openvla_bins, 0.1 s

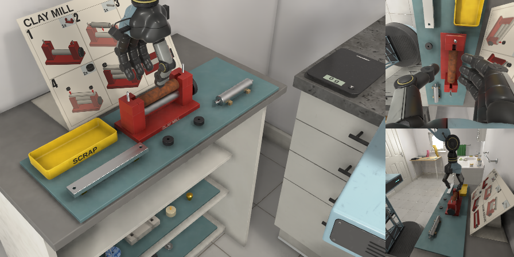R -105 -134 1055, -1 78 63, -72 -45 53, 47, tips 0 -37 176, 30 34 178, 0 34 178, -30 34 178. Camera 736, 1 -77 -63

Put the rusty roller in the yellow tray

130 129 136 128 128 128 79 128 128 128 128 128 128 128 128 128 128 128 128
